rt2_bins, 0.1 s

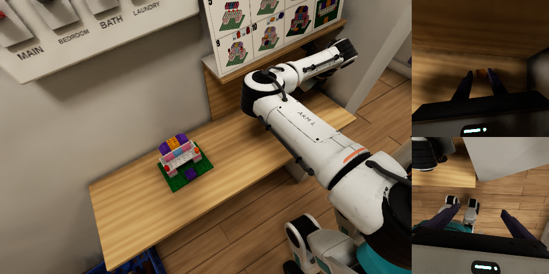R 299 -197 282, 0 0 -100, 0 -100 0, 128. L 538 12 40, 45 17 -88, 34 -94 0, 45. Base. Camera 81 463 652, 56 -13 -82, -39 -91 -13

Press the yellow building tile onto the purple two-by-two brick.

0 128 128 128 128 128 128 0 129 128 122 128 128 128 165 128 128 128
